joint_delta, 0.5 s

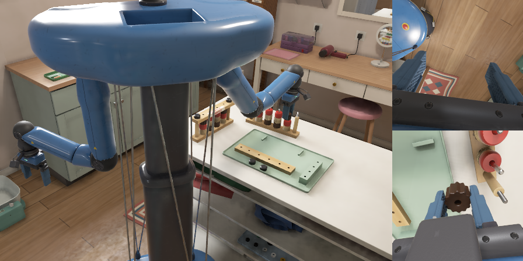R joints 61 33 76 0 -109 -97, 341 -687 946, 0 0 -100, 58 -81 0, 39. L joints 62 -9 118 0 -109 -102, 220 472 864, 0 0 -100, 64 77 0, 94. Torso joints 721. Base. Camera -1007 152 1768, 82 -23 -52, -26 -97 2

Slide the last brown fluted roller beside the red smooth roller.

R474555419499526486461 B500500500
